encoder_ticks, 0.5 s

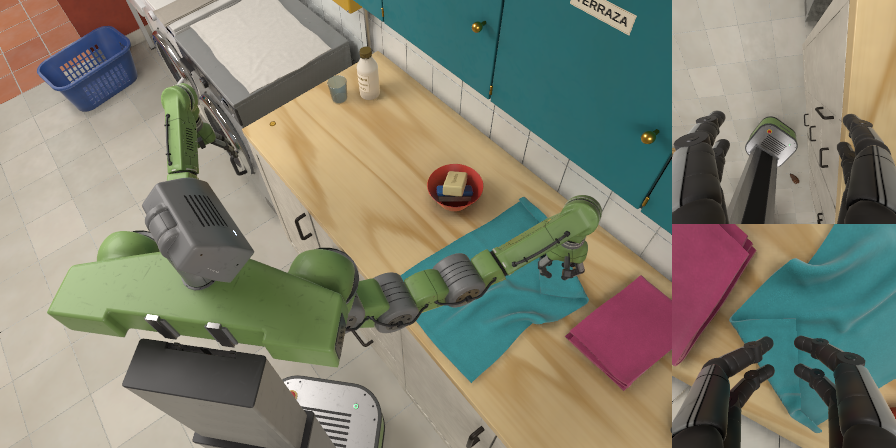R joints 58 47 20 42 126 140 -20, 396 -702 111, 0 0 -100, 4 100 0, 22, tips 19 -19 147, 18 20 147, -18 19 147, -18 -20 147. L joints 13 31 70 15 113 156 -133, 605 314 216, 0 0 -100, 60 -80 0, 126, tips 18 74 147, 18 -74 147, -18 -74 147, -18 74 147. Torso joints 740. Camera -333 -422 1395, 52 21 -83, 18 -97 -14
2710,2581,2278,2526,3486,3638,1825,22,19,-19,147,18,20,147,-18,19,147,-18,-20,147,2194,2400,2842,2220,3336,3824,538,126,18,74,147,18,-74,147,-18,-74,147,-18,74,147,740

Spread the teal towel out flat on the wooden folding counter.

2710,2587,2278,2526,3475,3652,1811,22,19,-19,147,18,20,147,-18,19,147,-18,-20,147,2193,2406,2850,2206,3336,3823,538,126,18,74,147,18,-74,147,-18,-74,147,-18,74,147,721
